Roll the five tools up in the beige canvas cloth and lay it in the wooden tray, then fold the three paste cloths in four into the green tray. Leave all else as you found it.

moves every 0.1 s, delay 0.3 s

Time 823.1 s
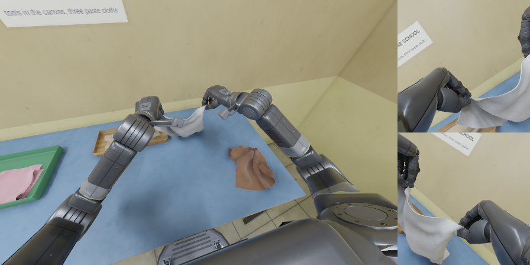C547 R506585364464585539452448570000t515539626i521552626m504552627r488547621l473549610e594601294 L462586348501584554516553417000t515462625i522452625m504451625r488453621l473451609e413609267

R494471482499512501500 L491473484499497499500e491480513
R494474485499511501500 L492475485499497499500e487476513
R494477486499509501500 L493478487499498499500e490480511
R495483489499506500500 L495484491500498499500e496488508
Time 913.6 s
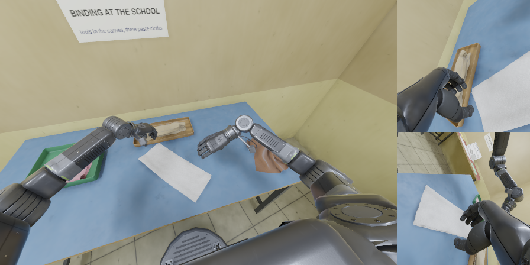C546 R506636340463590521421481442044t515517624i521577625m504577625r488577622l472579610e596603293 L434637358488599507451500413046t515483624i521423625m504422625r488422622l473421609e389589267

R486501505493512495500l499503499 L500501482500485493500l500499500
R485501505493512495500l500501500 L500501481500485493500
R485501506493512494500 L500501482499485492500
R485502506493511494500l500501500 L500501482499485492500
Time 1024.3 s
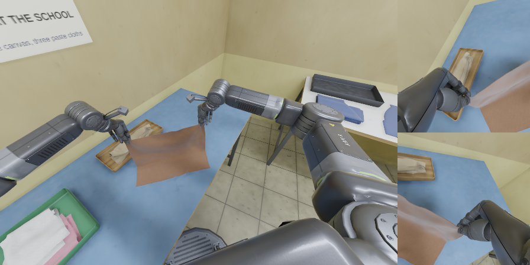C546 R502618374493597478473519594000t515544625i522552626m504549626r487547622l472549609e581568320 L418620347519597485527480406000t514461625i522450625m503453626r487453621l472451609e378574261

R496511515 L495511515
R496511515 L496511514
R496511515 L496511515e510501512
R496511515 L497510514
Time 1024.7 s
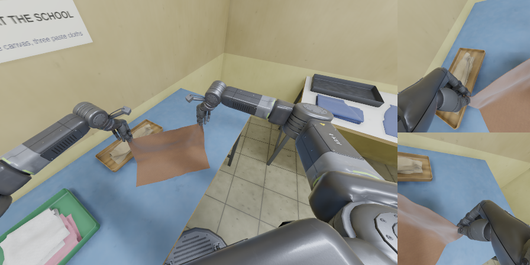C546 R500622380493597478473520594000t515544625i522552626m504549626r487547622l472549609e577569321 L416625354519597485527480406000t514461625i522450625m503453626r487453621l472451609e382576265

R496511514501500500500 L497509514
R496510513 L497509513
R496508511 L497508511
R497506509 L497506509
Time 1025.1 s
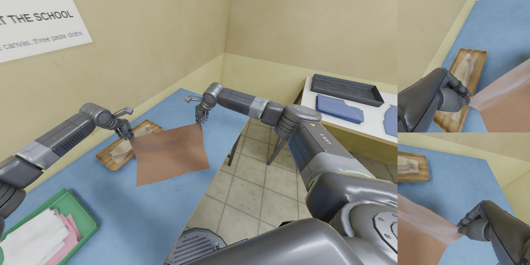C546 R498627387493597478473520594000t515544625i522552626m504549626r487547622l472549609e571571322 L415629360519597485527480406000t514461625i522450625m503453626r487453621l472451609e386576269

R498504506 L498503506
L499501503
hold
R501498499
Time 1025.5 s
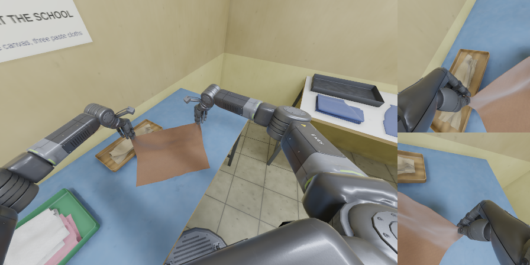C546 R497631391493597478473519594000t515544625i522552626m504549626r487547622l472549609e567573323 L413633364519597485527480406000t514461625i522450625m503453626r487453621l472451609e390577272

hold
hold
hold
R500499499
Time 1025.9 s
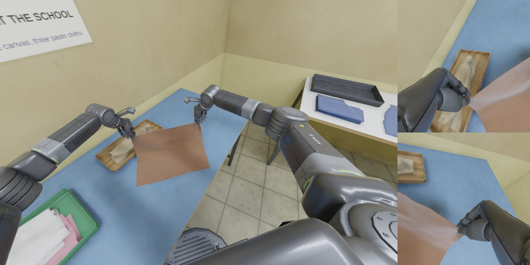C546 R497631392493597478473519594000t515544625i522552626m504549626r487547622l472549609e566573323 L413633365519597485527481406000t514461625i522450625m503453626r487453621l472451609e390577272

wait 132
R501499496501500500500 L501500496502500501500
R502500493503500501500 L502501492503500501500
R503502487505500501500 L503502486505500501500
R503502483507500502500 L504501483507500502500
R504503480508500502500e524502492 L505502480508500502500
